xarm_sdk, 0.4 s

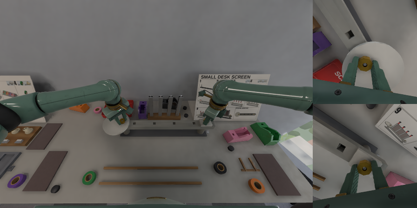R 458 -269 128, -1 -1 -100, 73 -69 0, 27. L 459 183 129, 0 0 -100, -73 68 0, 27. Base. Head 0 47. Camera 146 0 594, 68 0 -73, 0 -100 0
right.set_servo_cartesian([458.4, -269.2, 127.9, 179.9, 0.6, 46.8])
right.set_gripper_position(209)
left.set_servo_cartesian([459.0, 183.0, 129.2, -180.0, 0.2, -132.8])
left.set_gripper_position(209)
base.move(0.0, 0.0, 0.0)
head.move(0.0, 47.0)

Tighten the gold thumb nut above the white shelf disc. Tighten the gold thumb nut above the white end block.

right.set_servo_cartesian([459.6, -267.0, 127.4, 179.4, 0.7, -5.7])
right.set_gripper_position(1)
left.set_servo_cartesian([457.9, 181.4, 128.6, -180.1, -0.3, -185.3])
left.set_gripper_position(0)
